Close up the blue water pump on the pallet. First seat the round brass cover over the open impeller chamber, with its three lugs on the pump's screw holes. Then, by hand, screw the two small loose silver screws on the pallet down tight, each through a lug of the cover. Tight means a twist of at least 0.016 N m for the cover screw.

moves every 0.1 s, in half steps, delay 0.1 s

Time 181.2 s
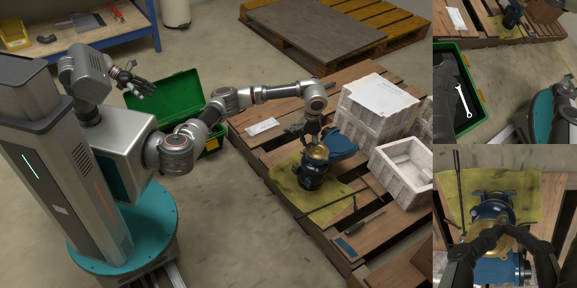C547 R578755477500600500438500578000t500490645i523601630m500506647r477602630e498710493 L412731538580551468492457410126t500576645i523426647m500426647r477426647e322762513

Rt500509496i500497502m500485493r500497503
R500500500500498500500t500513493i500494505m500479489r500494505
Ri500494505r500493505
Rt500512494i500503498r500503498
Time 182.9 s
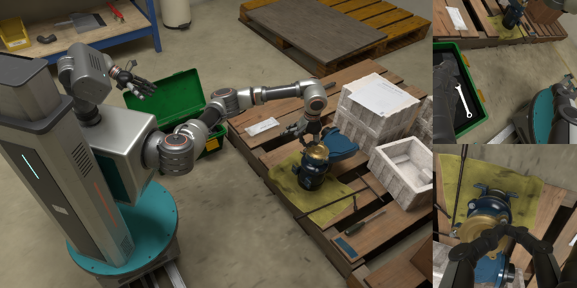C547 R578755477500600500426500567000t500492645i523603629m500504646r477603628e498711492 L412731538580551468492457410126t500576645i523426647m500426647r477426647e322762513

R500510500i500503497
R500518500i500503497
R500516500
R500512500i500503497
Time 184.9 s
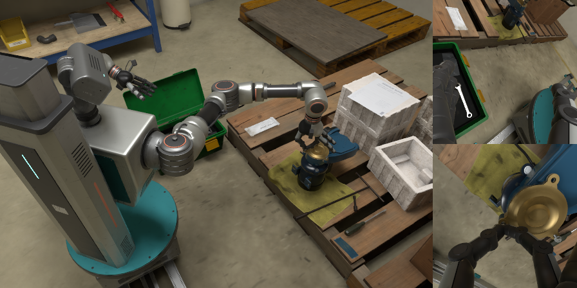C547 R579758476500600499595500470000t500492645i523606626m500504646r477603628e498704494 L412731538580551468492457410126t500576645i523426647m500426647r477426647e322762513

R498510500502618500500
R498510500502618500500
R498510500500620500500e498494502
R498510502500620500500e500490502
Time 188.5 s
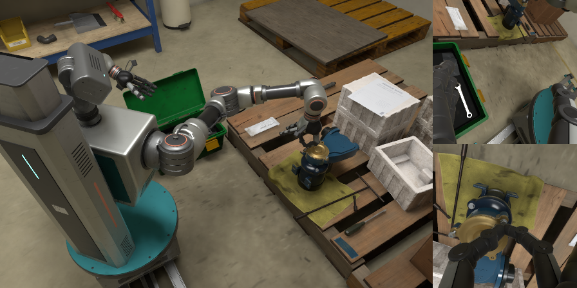C547 R578756477500600500426500567000t500492645i523606626m500504646r477603628e498709493 L412731538580551468492457410126t500576645i523426647m500426647r477426647e322762513

R500502500
R500514500
R500526500500508500500
R502520500500550500500e498498502
R502512500500594500500e497488504
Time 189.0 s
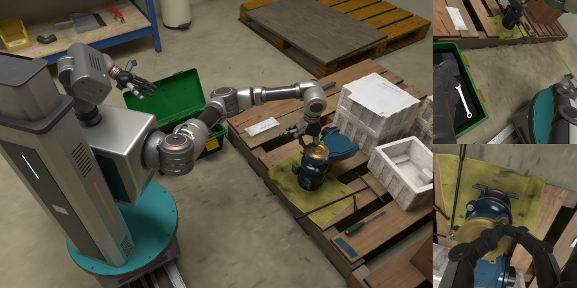C547 R578758477500600500427500569000t500492645i523606626m500504646r477603628e497711493 L412731538580551468492457410126t500576645i523426647m500426647r477426647e322762513

R502512500500614500500e502488502
R502512500500618500500e500490502
R502512500500620500500e500492502
R502512498500620500500e500490502
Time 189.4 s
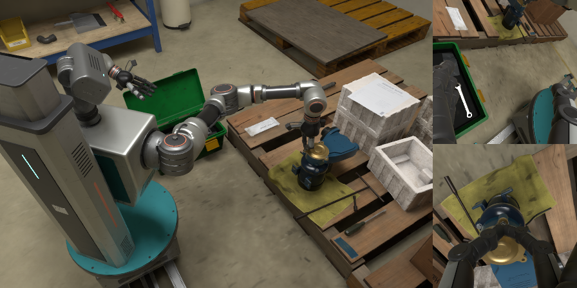C547 R579758477500600500497500600000t500492645i523606626m500503646r477603628e497707493 L412731538580551468492457410126t500576645i523426647m500426647r477426647e322762513

R500512498500620500500
R500512498500620500500
R500512498500620500500
R500512498500618500500
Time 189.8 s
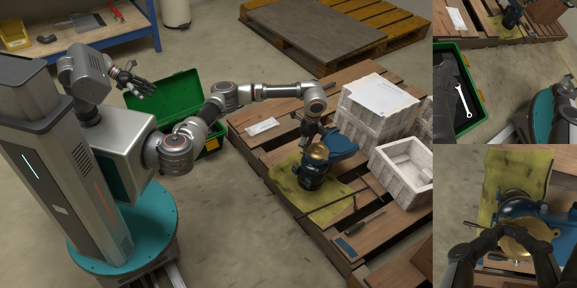C547 R579758477501600500577500564000t500491645i523606626m500503645r477603628e498705494 L412731538580551468492457410126t500576645i523426647m500426647r477426647e322762513

R500512498500618500500e500488502
R498512498500620500500
R498512500502620500500
R498512500502618500500
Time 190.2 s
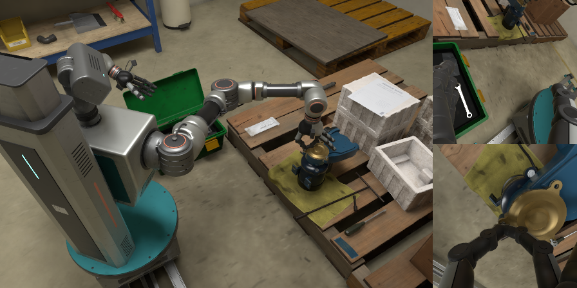C547 R579758476501600499595499469000t500491645i523606626m500503645r477603628e498702494 L412731538580551468492457410126t500576645i523426647m500426647r477426647e322762513

R498512500500618500500
R498512500500620502500e498492502
R498512500502620500500
R498512502500618500500
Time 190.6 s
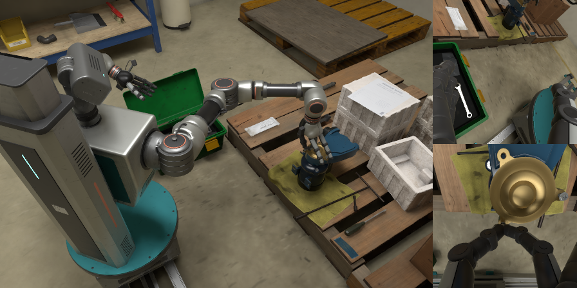C547 R579758476500600500535500407000t500491645i523606626m500503645r477603628e498701494 L412731538580551468492457410126t500576645i523426647m500426647r477426647e322762513

R498512502500618500500
R498512502500620500500
R497512504502620500500e502492500
R499510504502610500500e502490500
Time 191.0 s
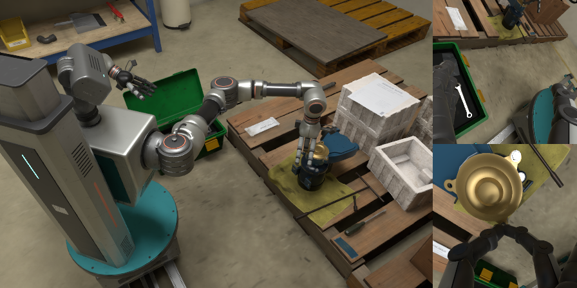C547 R578758476501600499459500409000t500491645i523606626m500503645r477603628e497700495 L412731538580551468492457410126t500576645i523426647m500426647r477426647e322762513

R500502502500570500500
R500492502500518500500
R500490500500454502500
R500492500500406502500
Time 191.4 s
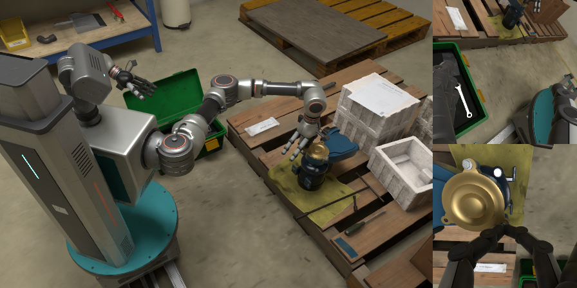C547 R578758476500600500420500440000t500492645i523606626m500504646r477603628e497698495 L412731538580551468492457410126t500576645i523426647m500426647r477426647e322762513

R502498500500386500500e500498500
R502496498500382500500
R502496498500382500500
R502498500500382500500
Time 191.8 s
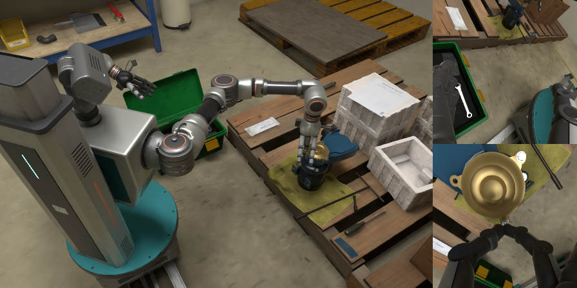C547 R578756476500600500486500401000t500492645i523606626m500504646r477603628e497698495 L412731538580551468492457410126t500576645i523426647m500426647r477426647e322762513

R502498500500382500500e504502499
R500500500500382502500
R500500502500382502500
R502500502500382500500
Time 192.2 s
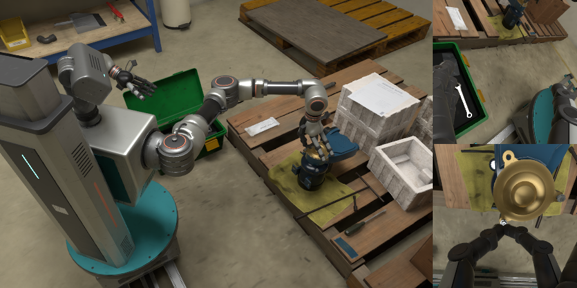C547 R579756476500600499569500428000t500492645i523606626m500504646r477603628e498700494 L412731538580551468492457410126t500576645i523426647m500426647r477426647e322762513

R502500500500382500500e500500500
R500500502500384500500
R500500502500384502500
R500500502500382502500
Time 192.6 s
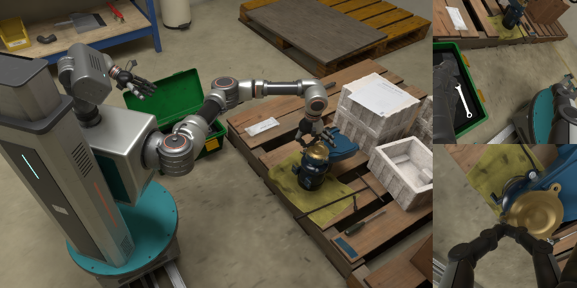C547 R579756477500600500600500508000t500492645i523606626m500504646r477603628e498701494 L412731538580551468492457410126t500576645i523426647m500426647r477426647e322762513

R498502500500382502500
R498500500500382500500e498506500
R500500502500382500500
R498500502500382500500
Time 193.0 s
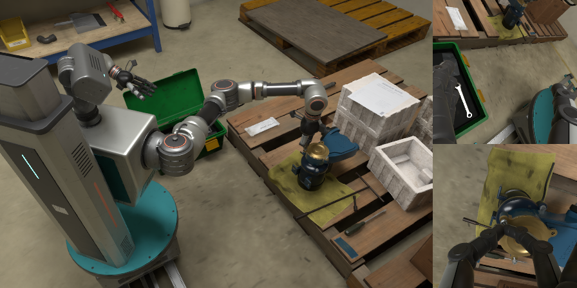C547 R579756477500600499555500583000t500492645i523606626m500504646r477603628e497703494 L412731538580551468492457410126t500576645i523426647m500426647r477426647e322762513

R498502500500382502500
R498500500500382502500e502506498
R500500498500382500500
R498500498500392500500
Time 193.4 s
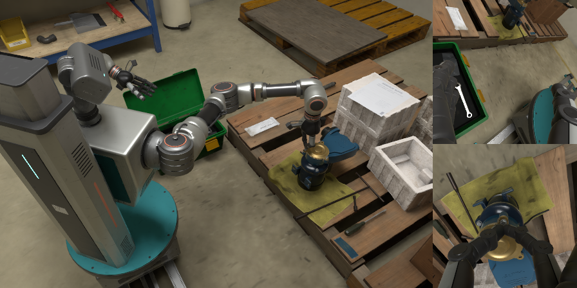C547 R578756477500600500469500595000t500492645i523606626m500504646r477603628e497705494 L412731538580551468492457410126t500576645i523426647m500426647r477426647e322762513

R500500500500432500500
hold
R500500500
hold
